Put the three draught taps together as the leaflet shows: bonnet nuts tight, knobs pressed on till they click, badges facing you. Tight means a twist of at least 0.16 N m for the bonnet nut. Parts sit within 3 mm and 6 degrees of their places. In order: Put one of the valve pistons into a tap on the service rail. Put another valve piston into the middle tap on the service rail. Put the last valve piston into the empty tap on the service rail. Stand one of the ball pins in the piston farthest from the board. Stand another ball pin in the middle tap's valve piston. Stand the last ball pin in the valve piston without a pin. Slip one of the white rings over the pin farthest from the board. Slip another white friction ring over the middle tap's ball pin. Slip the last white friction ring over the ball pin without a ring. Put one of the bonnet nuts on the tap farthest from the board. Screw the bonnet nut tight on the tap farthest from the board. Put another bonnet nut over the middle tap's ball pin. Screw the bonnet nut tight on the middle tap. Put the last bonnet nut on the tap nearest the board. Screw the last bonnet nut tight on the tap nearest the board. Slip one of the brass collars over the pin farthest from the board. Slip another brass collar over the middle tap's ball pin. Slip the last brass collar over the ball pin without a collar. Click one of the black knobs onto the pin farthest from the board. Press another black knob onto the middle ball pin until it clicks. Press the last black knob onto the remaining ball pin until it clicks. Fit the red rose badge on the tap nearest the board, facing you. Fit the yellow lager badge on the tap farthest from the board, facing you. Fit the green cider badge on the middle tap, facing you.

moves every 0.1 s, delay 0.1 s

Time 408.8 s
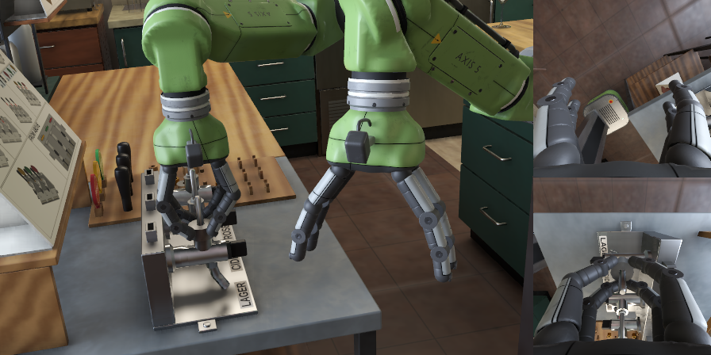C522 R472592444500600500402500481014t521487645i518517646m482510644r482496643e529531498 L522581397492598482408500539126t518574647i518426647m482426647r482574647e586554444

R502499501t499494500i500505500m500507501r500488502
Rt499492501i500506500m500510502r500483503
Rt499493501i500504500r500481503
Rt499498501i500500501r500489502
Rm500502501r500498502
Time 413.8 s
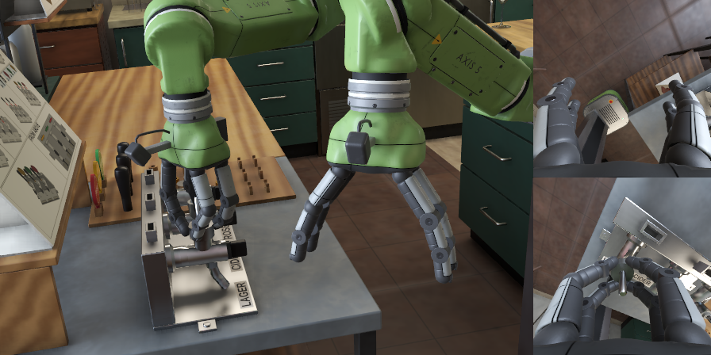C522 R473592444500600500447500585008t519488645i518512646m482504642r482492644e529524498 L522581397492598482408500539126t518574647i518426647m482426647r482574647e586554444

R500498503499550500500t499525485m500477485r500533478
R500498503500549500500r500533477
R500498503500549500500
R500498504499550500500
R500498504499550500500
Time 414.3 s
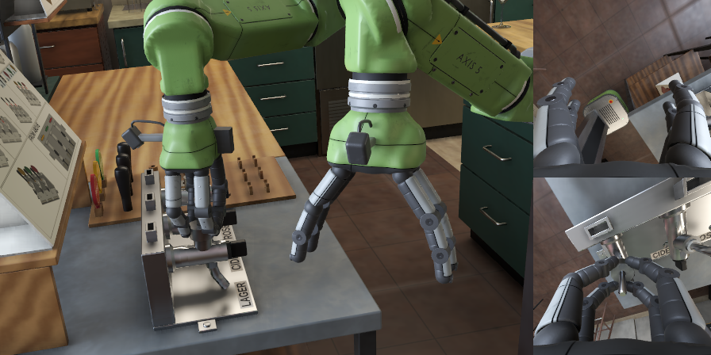C522 R473592443500600500538500592008t519488644i518512646m482503642r482492644e529527498 L522581397492598482408500539126t518574647i518426647m482426647r482574647e586554444

R500498504500550500500m500478486
R501498505500550500500
R501498505499550500500
R501498505499550500500m500479487
R502498505500550500500
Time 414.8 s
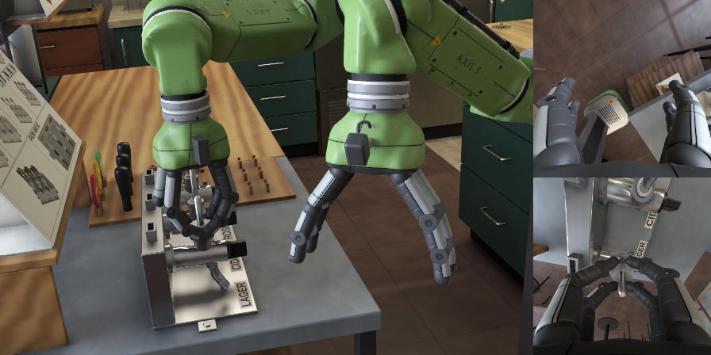C522 R472592443500600499597500523008t519488644i518512646m482503642r482492644e529528498 L522581397492598482408500539126t518574647i518426647m482426647r482574647e586554444

R502498505500549500500
R502498505500550500500
R503498505500550500500
R503498505500550500500
R503497505500549500500
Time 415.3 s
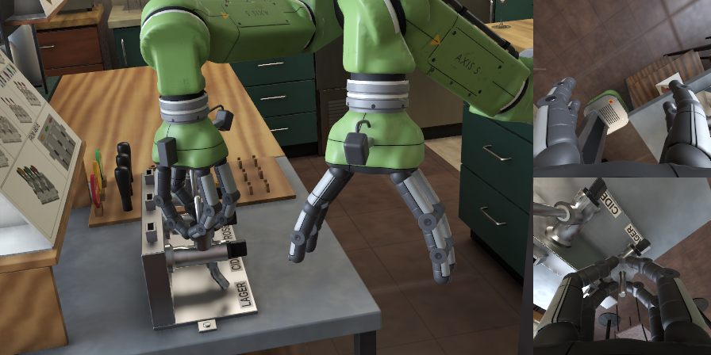C522 R472592443500600499575499434008t519489644i518513646m482504642r482493644e529529498 L522581397492598482408500539126t518574647i518426647m482426647r482574647e586554444

R504497505500534500500
R504497504500515500500
hold
Ri501460472m501479487
hold
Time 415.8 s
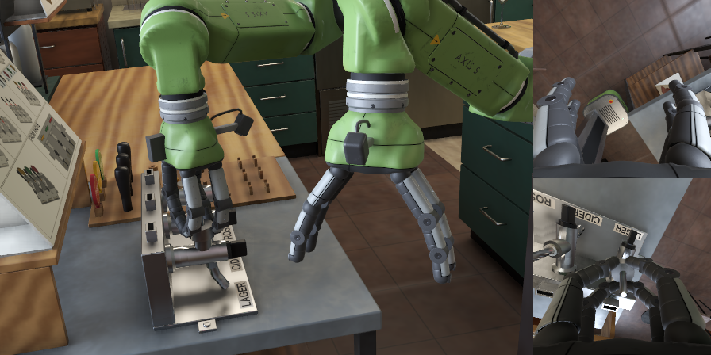C522 R472592444500600499551499414008t519489644i518513646m482504642r482493644e529530498 L522581397492598482408500539126t518574647i518426647m482426647r482574647e586554444

R504498504501506501500
R504498504501514500500i501460472m501479488
R504498503500519500500
R504498503500521500500
R504498503500521500500i501460471m501479488
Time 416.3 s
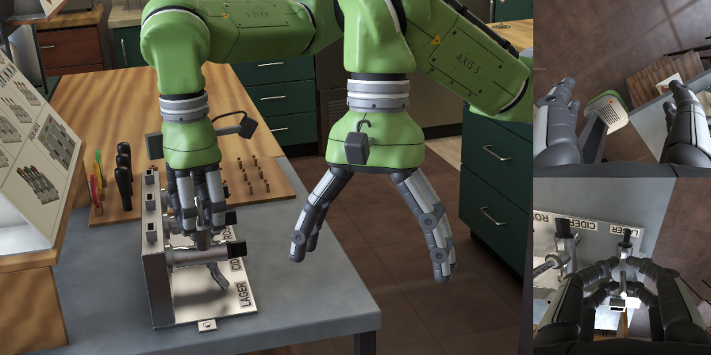C522 R472592444500600499527499404008t519489644i518513646m482504643r482493644e529530498 L522581397492598482408500539126t518574647i518426647m482426647r482574647e586554444

R504498503501520500500i501460471m501479488
R504498503501520500500i501460471m501479488
R504498503501521500500i500461473m500471479
R502498502500500500500t497517490i500460472m500469478r500534476
hold
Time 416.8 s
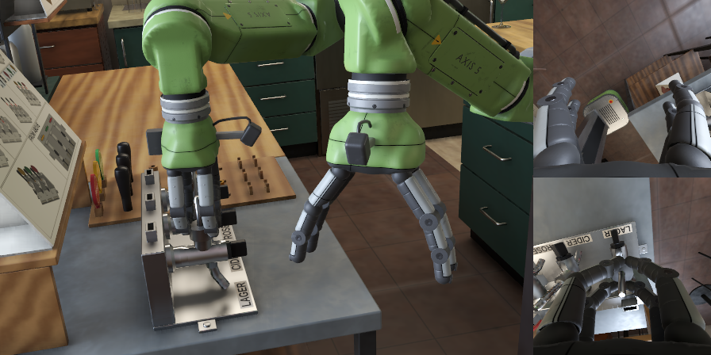C522 R472592444499600499503499400000t521497641i518511646m482505643r482493644e529530498 L522581397492598482408500539126t518574647i518426647m482426647r482574647e586554444

hold
hold
hold
R502498503500501500500
R502498503500505500500t497513493i500464478m500474483r500531481
R502498503500509500500t497511494i500466480m500476485r500529483
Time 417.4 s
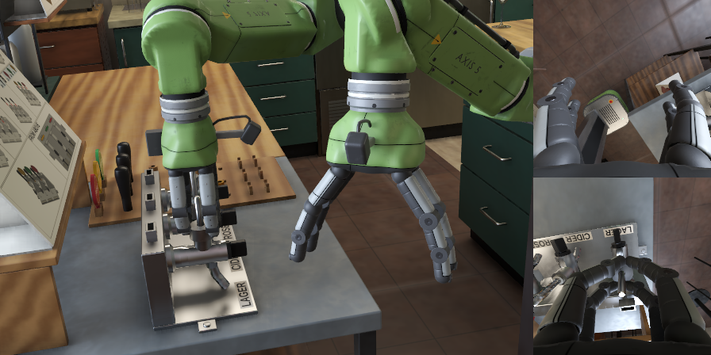C522 R472592444499600499504499400000t521498641i518511646m482504643r482493644e529530498 L522581397492598482408500539126t518574647i518426647m482426647r482574647e586554444

R502499503500511500500t497510496i500469483m500478487r500527485
R502499502500498500500t497510495i500470483m500478487r500525485
hold
Rt496511494m500477487
hold
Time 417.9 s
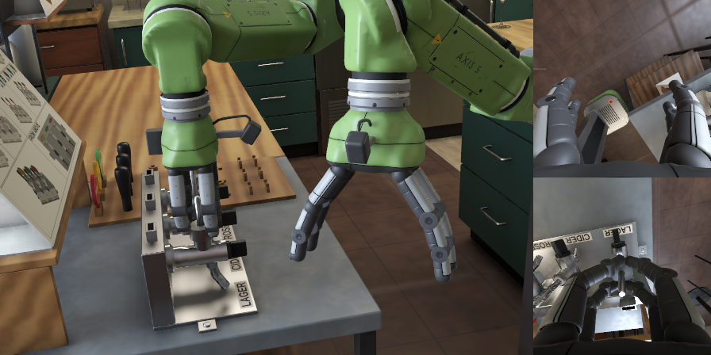C522 R472592444499600499502499400000t522497642i518511647m482504644r482493645e529530498 L522581397492598482408500539126t518574647i518426647m482426647r482574647e586554444

hold
Rt497511495i500471484m500479488r500524486
Rt497503498i500483491m500490494r500513492
Rt497489502i500501497m500508500r500496499
Rt497481504i500511500m500518503r500485502
Rt498481503i500512500m500519503r500484502
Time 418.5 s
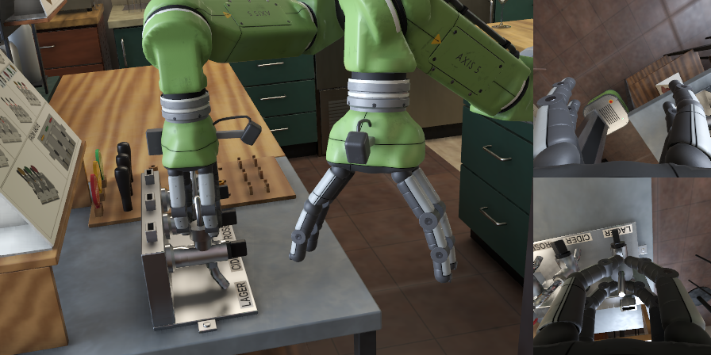C522 R472592444499600499502499400012t520487645i518514645m482511644r482488645e529530498 L522581397492598482408500539126t518574647i518426647m482426647r482574647e586554444

Rt498486502i500512501m500517503r500485502
Rt499496501i500505501m500507501r500495501
Rt499501500i500501500m500501500
Rt500503500i500498500m500497500r500502500
hold
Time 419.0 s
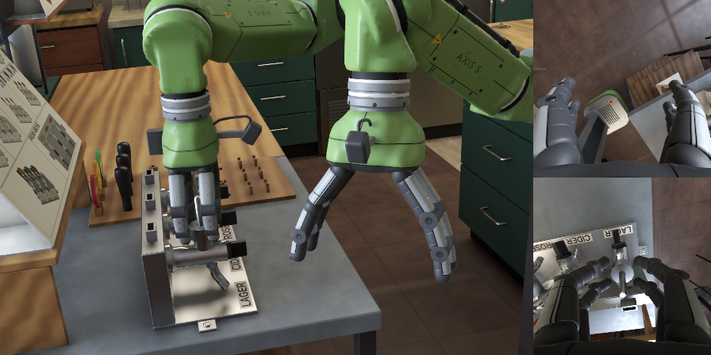C522 R472592444499600499502499400031t518477647i518524646m482524647r482476647e529530498 L522581397492598482408500539126t518574647i518426647m482426647r482574647e586554444

Ri500499500
hold
hold
R501489502
R501477502
R501465502
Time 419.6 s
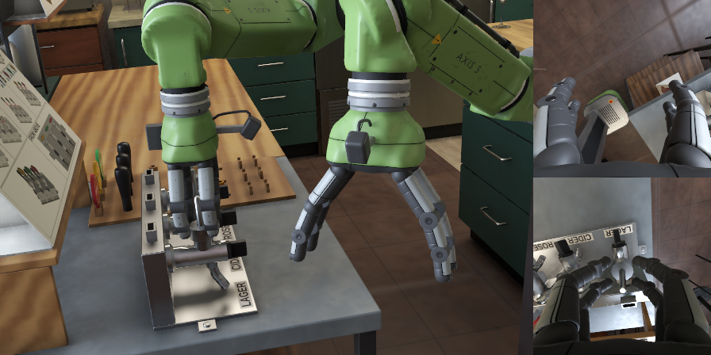C522 R472587444499600499502499400029t519477647i518523646m482522647r482477647e529530498 L522581397492598482408500539126t518574647i518426647m482426647r482574647e586554444

R501458504
R499458515500498500500
R497466529500496500500
R494483542501494499500
R492499550501492499500
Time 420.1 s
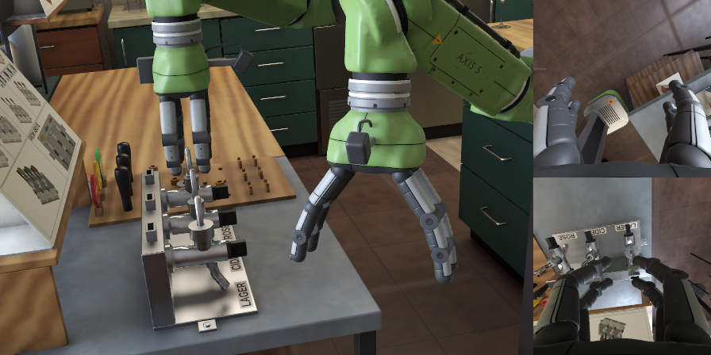C522 R470569454499600498507498400029t519478647i518523646m482522647r482477647e528529503 L522581397492598482408500539126t518574647i518426647m482426647r482574647e586554444

R492507553501491499500
R492508553501491499500
R492508553501491499500
R492508553501492500500
R493508552501492500500
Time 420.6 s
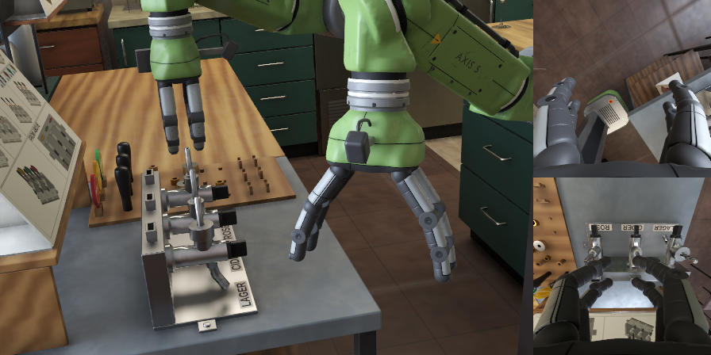C522 R464573483499600498524498403029t519478647i518523646m482522647r482477647e529536519 L522581397492598482408500539126t518574647i518426647m482426647r482574647e586554444

R493508552501492500500
R492508553501492500500
R492508552501492500500
R492508552501491499500
R492508551501491499500
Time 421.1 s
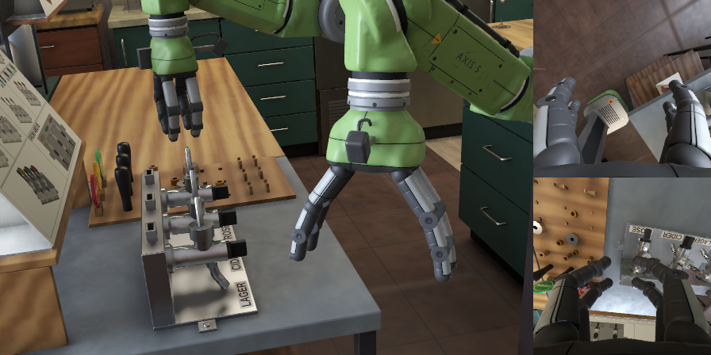C522 R459578511500600499539499408029t519478647i518523646m482522647r482477647e530540533 L522581397492598482408500539126t518574647i518426647m482426647r482574647e586554444

R492509551501492500500
R493513549501492500500e501498521 Le499501500
R494520545501492501500
R494526538501492501500
R496534527
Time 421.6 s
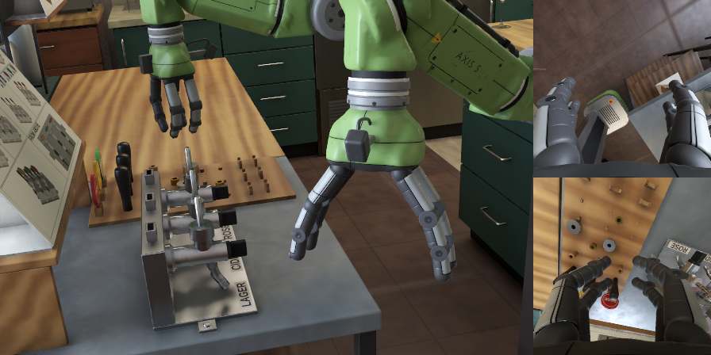C522 R454588536500600499553499415029t519478647i518523646m482522647r482477647e529541544 L522581397492598482408500539126t518574647i518426647m482426647r482574647e586555444

R498538517
R500538509500500501500
R500535503
R501525500
R502514499
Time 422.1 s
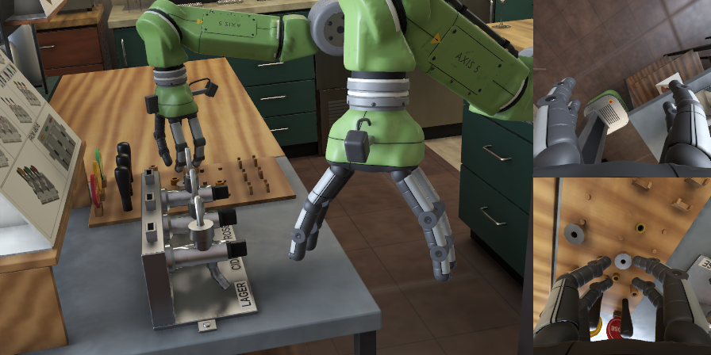C522 R453607541501600499554499416029t519478647i518523646m482522647r482477647e530548546 L522581397492598482408500539126t518574647i518426647m482426647r482574647e586554444

R501506499
hold
hold
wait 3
R501500499
hold
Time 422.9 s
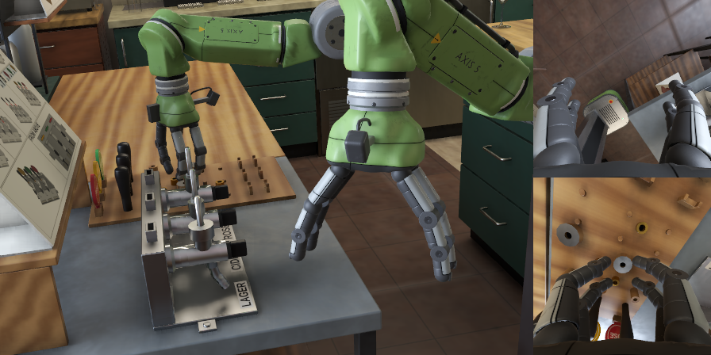C522 R453609541500600500554500416029t519478647i518523646m482522647r482477647e530549546 L522581397492598482408500539126t518574647i518426647m482426647r482574647e586554444

hold
hold
R502508500
R502516500
R502517500
R501513500500500500500
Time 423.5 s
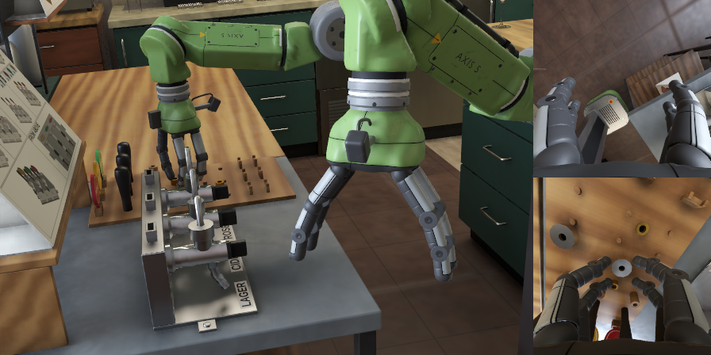C522 R453614541500600500554500416029t519478647i518523646m482522647r482477647e531550546 L522581397492598482408500539126t518574647i518426647m482426647r482574647e586554444

R501508500
hold
hold
Rt500503500i500498501m500496500r500504500
Rt500505500i500492501m500494500r500506500
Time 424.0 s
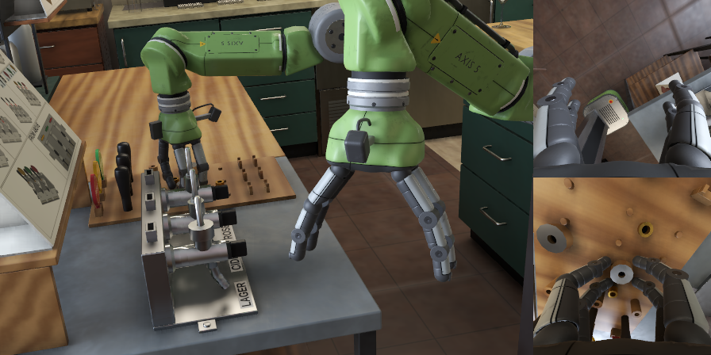C522 R453617541500600500554500416029t519478647i518523646m482522647r482477647e530551546 L522581397492598482408500539126t518574647i518426647m482426647r482574647e586554444

Rt500505500i500495500m500494500r500506500
Rt500505500i500493500m500494500r500506500
Rt500505500i500495500m500495500r500505500
Rt500508497i500487495m500488495r500512495
Rt500502500i500498500m500498500r500502500
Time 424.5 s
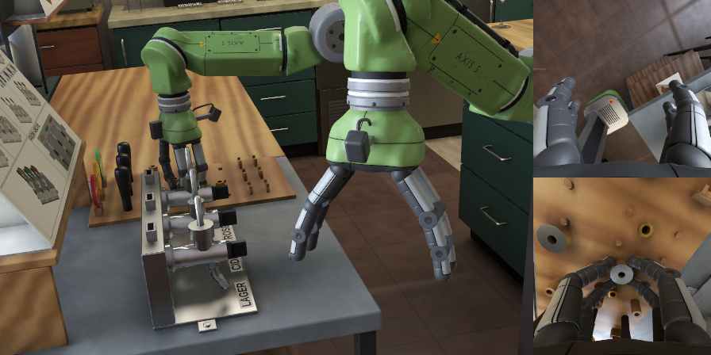C522 R453617541500600500554500416012t519486647i518514647m482514647r482486647e530551546 L522581397492598482408500539126t518574647i518426647m482426647r482574647e586554444

Rt500505498i500492497m500492497r500508497
Rt500512495i500483493m500484493r500517493
Rt500515494i500478490m500479490r500521490
Rt499511495i500483492m500484492r500517492
Rt499508496i500486494m500489495r500512495
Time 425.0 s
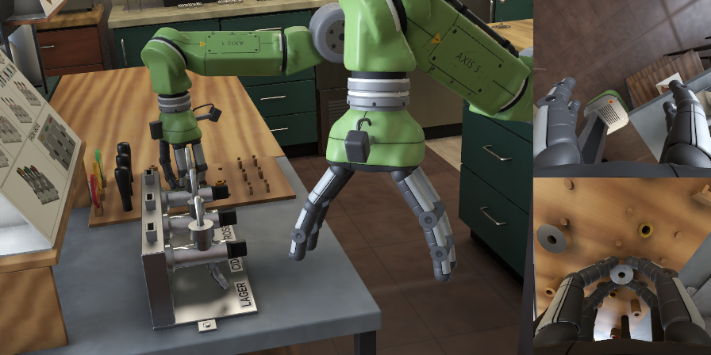C522 R453617541500600500554500416007t519489646i518511646m482510645r482489646e530551546 L522581397492598482408500539126t518574647i518426647m482426647r482574647e586554444

Rt499506498i500490496m500492497r500509497
Rt499505498i500492497m500494498r500507497
Rt499505498r500507497
R501497500t499504499i500494498m500496499r500505498
R501490500t499503499i500495498m500497499
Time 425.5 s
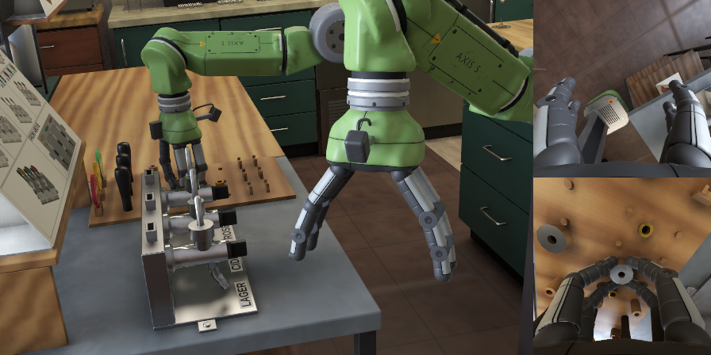C522 R453617541500600500554500416008t519487646i518512647m482511646r482488646e530551546 L522581397492598482408500539126t518574647i518426647m482426647r482574647e586554444

R501481500r500504499
R501468499t500502499i500496498m500498499r500503499
R501458497i500497499m500499499r500502499
R503454490t500501499i500498499r500501499
R504455483500498499500t499502499i500496499m500498500r500503499
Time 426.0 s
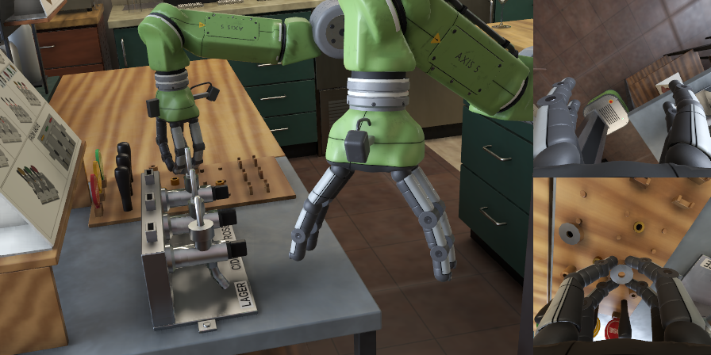C522 R453604540500600500554500416010t519487646i518512647m482512646r482488646e531548546 L522581397492598482408500539126t518574647i518426647m482426647r482574647e586554444

R505463477500492499500t499505498i500493497m500494498r500507498
R506470472500486500500t499508497i500488495m500490496r500511496
R507476467500483499500t500509496i500487494m500489495r500512495
R508480463500482499500t500507497i500489495m500490496r500510496
R508482459500482500500i500490496m500491497
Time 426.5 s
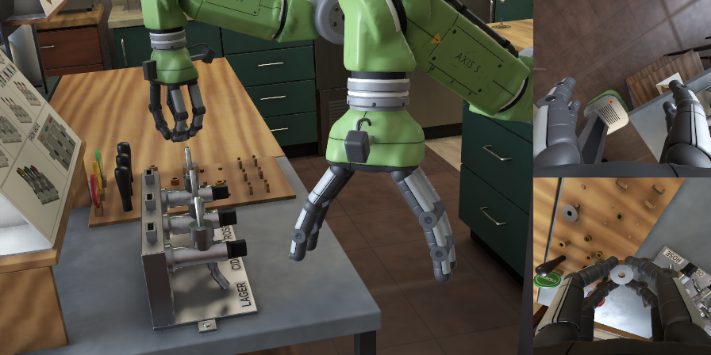C522 R457584525500600500571500430008t519488646i518511646m482511646r482489646e530539538 L522581397492598482408500539126t518574647i518426647m482426647r482574647e586554444

R509484458500483500500
R509484458500483500500
R509484457500483500500
R510485457500483499500
R509484458499483500500
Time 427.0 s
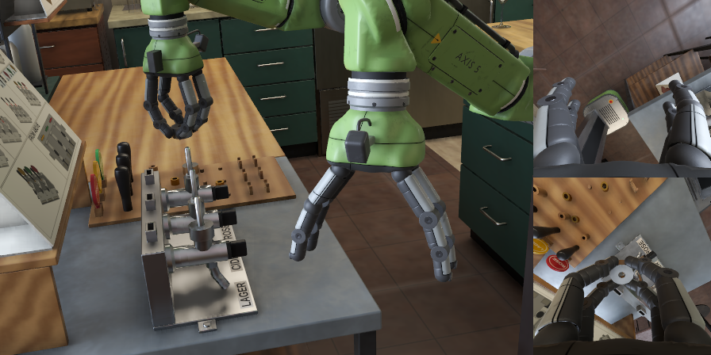C522 R461576501500600501590500457008t519488646i518512646m482511646r482488646e530533527 L522581397492598482408500539126t518574647i518426647m482426647r482574647e586554444

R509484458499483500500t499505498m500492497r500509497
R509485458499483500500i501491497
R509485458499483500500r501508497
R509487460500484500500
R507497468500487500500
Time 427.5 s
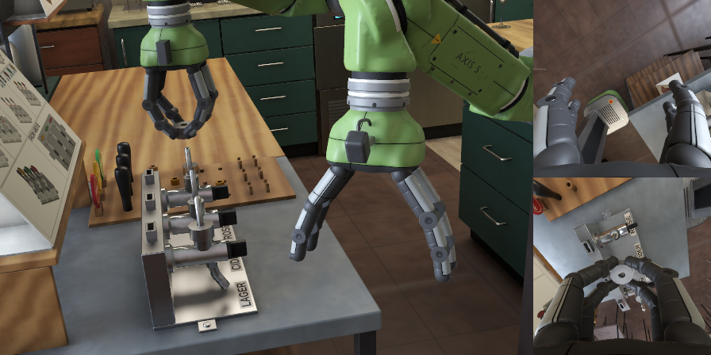C522 R466568477500600500599500488008t519488646i518512646m482511646r482488646e529525515 L522581397492598482408500539126t518574647i518426647m482426647r482574647e586554444

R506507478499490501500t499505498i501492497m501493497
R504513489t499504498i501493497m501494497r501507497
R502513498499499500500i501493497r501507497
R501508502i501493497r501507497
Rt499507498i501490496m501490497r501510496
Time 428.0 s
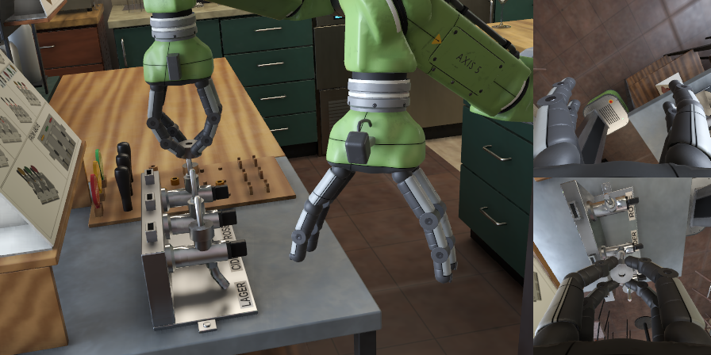C522 R468573468501600500600499500008t519487646i518512646m482511646r482488646e530527512 L522581397492598482408500539126t518574647i518426647m482426647r482574647e586554444

Rt500510497i501486494m501487495r501514494
Rt500510496i501485493m501486494r501515493
Rt499508497i501487495m501488495r501513495
Rt499505498i501491497m501492497r501509497
R501499502t499503499i501493498m501495498r501506498
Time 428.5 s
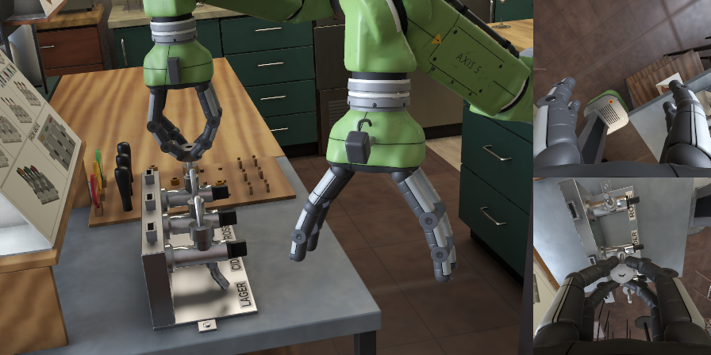C522 R468573468500600500600500500007t519488646i518512646m482511646r482488646e530527512 L522581397492598482408500539126t518574647i518426647m482426647r482574647e586554444

Rt499502499i501495498m501497499r501505498
Rt499501499i501496498m501498499r501503498
R501499502i501497499m501498499r501502499
Ri501498499m501498499r501502499
Rt500505498i501493497m501494497r501507497
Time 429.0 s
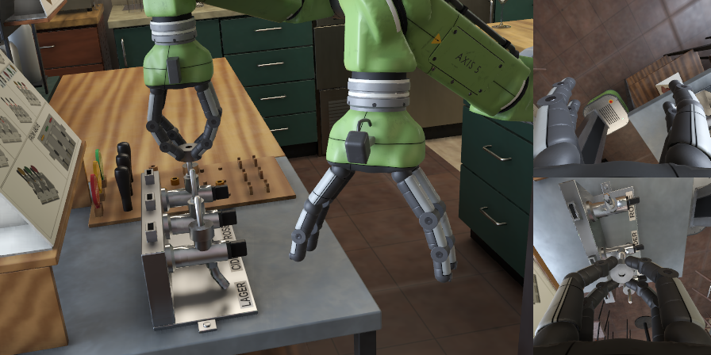C522 R468573469500600500600500500009t519487646i518512647m482512646r482488646e530527512 L522581397492598482408500539126t518574647i518426647m482426647r482574647e586554444

R501503501t500508497i501488495m501489495r501512495
R501510500t500510496i501485494m501486495r501514494
R502515499t499510496i501484493m501486494r501515493
R501516500i501485494m501487495r501515494
R501514501500500501500t499508497i501487495m501489496r501513495
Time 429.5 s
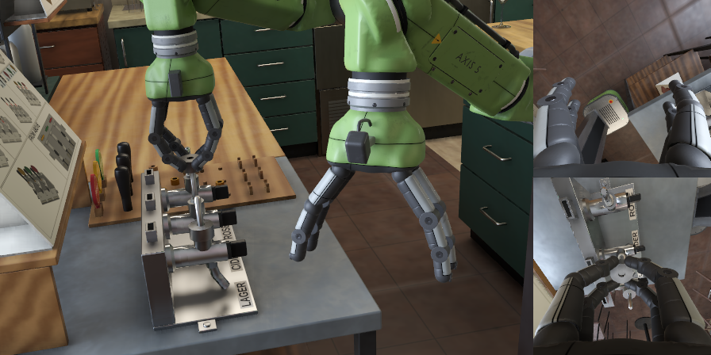C522 R468579468501600500600499500007t519488646i518511646m482510646r482488646e530530512 L522581397492598482408500539126t518574647i518426647m482426647r482574647e586554444

R501511502t499507497i501488495m501490496r501512495
R502507502t499506497i501489495m501491496r501510496
Rt499505498i501491496m501492497r501509497
Ri501492496m501493497r501508497
R501499501i501492497m501493497r501509497
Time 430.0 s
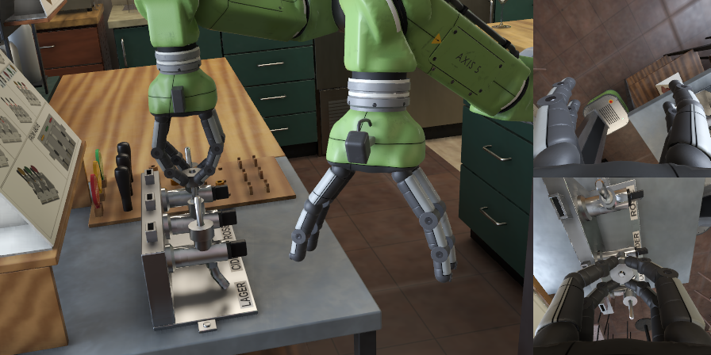C522 R468582468500600500600500500008t519488646i518511646m482511646r482488646e531533512 L522581397492598482408500539126t518574647i518426647m482426647r482574647e586554444

Ri501492497m501493498r501509497
R501502501i501491497m501492497r501509496
R501508501
R501513501
R501515502t499505498i501492497m501493497r501508497
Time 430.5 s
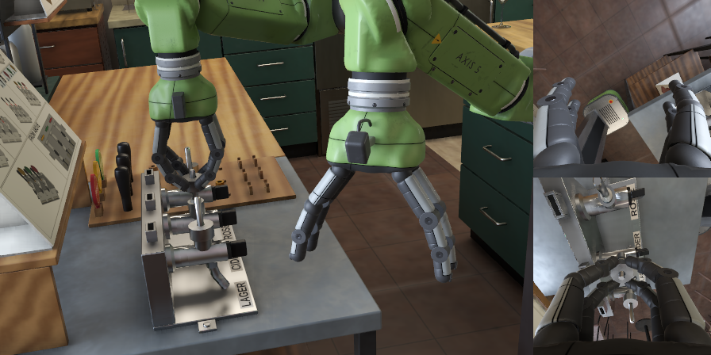C522 R468586468500600500600500500008t519488646i518512646m482511646r482488646e531534512 L522581397492598482408500539126t518574647i518426647m482426647r482574647e586554444

R501514502i501492496m501493497r501507497
R501510501i501492496m501493497r501507497
R501506501500512500500t500502499i501496499m501496499r501504499
R501502501499533500500t501500500i500500501m500500501r500500501
R501502500500548500500t500501500r500500501
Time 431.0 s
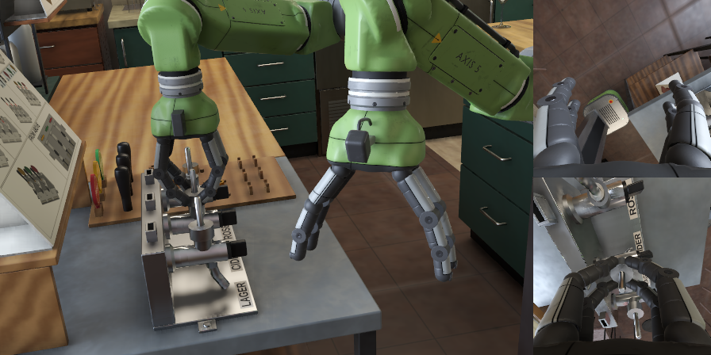C522 R468590468500600500597500477009t519487646i518512647m482512647r482488646e531537513 L522581397492598482408500539126t518574647i518426647m482426647r482574647e586554444

R501502500500553500500t500501500m500499500r500501500
R501501501500554500500
R502500501500554500500r500501499
R502500501499554500500t499502499i500498499m500498499r500501499
R502500501499554500500t499503499
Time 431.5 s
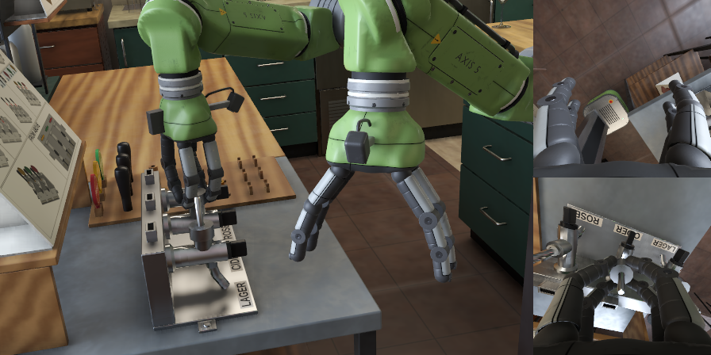C522 R468591468500600500532500405011t519486647i518513647m482513647r482487647e531540513 L522581397492598482408500539126t518574647i518426647m482426647r482574647e586554444

R502500501500553500500i500498499m500497499r500502499
R502499501500553500500
R502499501500553500500t500504498m500497498
R502499500499553500500i500498499m500496498r500502499
R502499500499553500500t500504498r500503499
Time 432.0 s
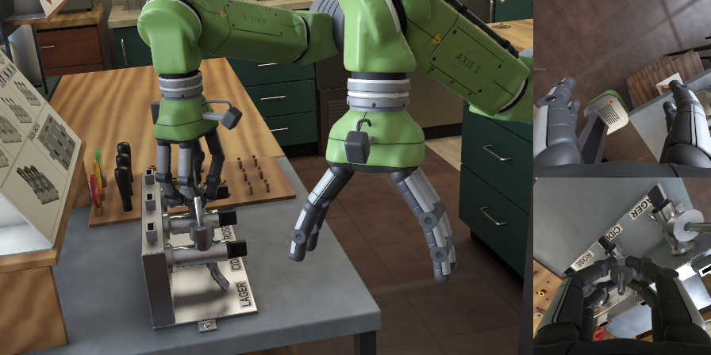C522 R468591468500600500436500423010t519487646i518512647m482513647r482487646e531542512 L522581397492598482408500539126t518574647i518426647m482426647r482574647e586554444

R502499500500553500500
R502499500500554500500t499497499i500505499m500503498r500495499
R501499500499554500500t499493500i500509499m500506499r500492500
R501498500499541500500t499492500i500510499m500507499r500490500
R501498501500519500500t500495501i500506501m500505500r500492501
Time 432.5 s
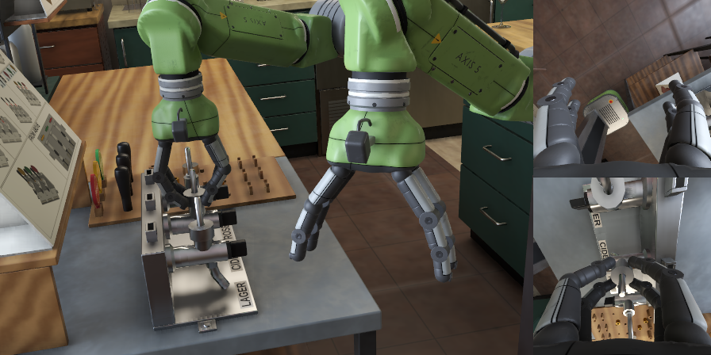C522 R468591468500600500400500507023t518481646i518520645m482519646r482481646e530543512 L522581397492598482408500539126t518574647i518426647m482426647r482574647e586554444

Ri500502501r500497501
Rm500501501r500500501
Ri500499500m500500501r500502500
R501499501500488500500
R501499501500467500500
R501500501500452500500
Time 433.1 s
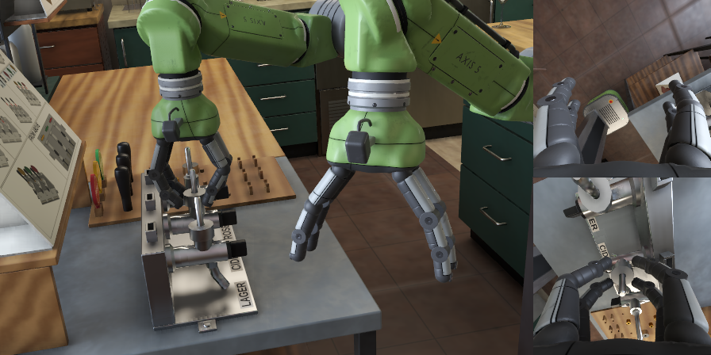C522 R468591468500600500400500497027t518479646i518522646m482522647r482479647e530542512 L522581397492598482408500539126t518574647i518426647m482426647r482574647e586554444

R501499502500448500500
R501499502500447500500
R501499502500447500500
R501499501500447500500
R501499501500447500500
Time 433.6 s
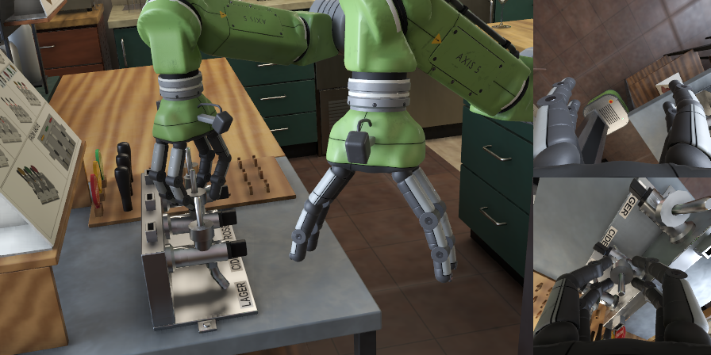C522 R468591468500600500449500414027t518479646i518521646m482521647r482479646e530541512 L522581397492598482408500539126t518574647i518426647m482426647r482574647e586554444

R501499501500447500500
R501499502500447500500
R501499502500448500500
R501499501500448500500
R501499501500447500500
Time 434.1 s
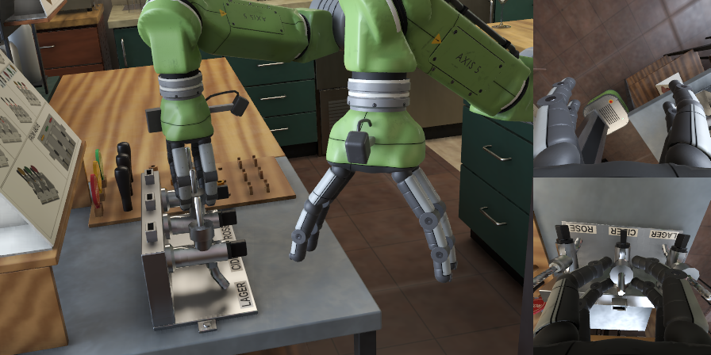C522 R468591468500600500545500411027t518479646i518521646m482521647r482479646e531539512 L522581397492598482408500539126t518574647i518426647m482426647r482574647e586554444

R501499501500447500500
R501499502500447500500
R501499502500447500500
R501500501500447500500
R501500501500448500500
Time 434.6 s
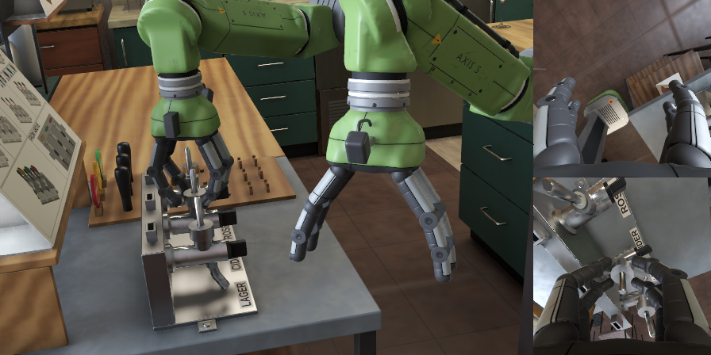C522 R468591468500600500600500491027t518479646i518521646m482521647r482479646e531537513 L522581397492598482408500539126t518574647i518426647m482426647r482574647e586554444

R501499501500448500500
R501499502500447500500
R501499502499447501500
R501499501499447500500
R502499501500447500500
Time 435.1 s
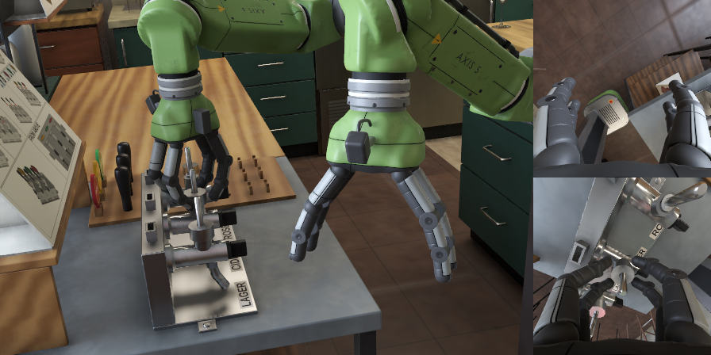C522 R468591468500600500568500573027t518479646i518521646m482521647r482479646e531535513 L522581397492598482408500539126t518574647i518426647m482426647r482574647e586554444

R501498501500447501500
R501499502500448500500
R501499502500448500500
R501499501500447500500
R501500501500447500500
